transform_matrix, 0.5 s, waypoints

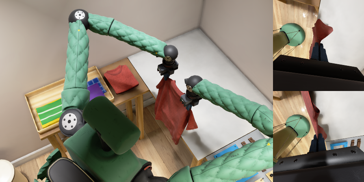R 591 -45 262, -4 1 -100, 93 -35 -5, 3. L 673 176 262, -5 1 -100, 93 -35 -5, 3. Base. Camera -190 -424 1620, 41 40 -82, 67 -75 -4
right matrix: 0.355 0.934 -0.044 0.591 0.935 -0.355 0.014 -0.045 -0.002 -0.046 -0.999 0.262; gripper: 0.003
left matrix: 0.354 0.934 -0.045 0.673 0.935 -0.353 0.014 0.176 -0.003 -0.047 -0.999 0.262; gripper: 0.003
base: 0.000 0.000 0.000

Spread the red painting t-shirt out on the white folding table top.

right matrix: 0.355 0.934 -0.046 0.595 0.935 -0.354 0.015 -0.046 -0.002 -0.048 -0.999 0.260; gripper: 0.004
left matrix: 0.354 0.934 -0.044 0.677 0.935 -0.354 0.013 0.175 -0.003 -0.046 -0.999 0.260; gripper: 0.001
base: 0.046 -0.017 -0.001
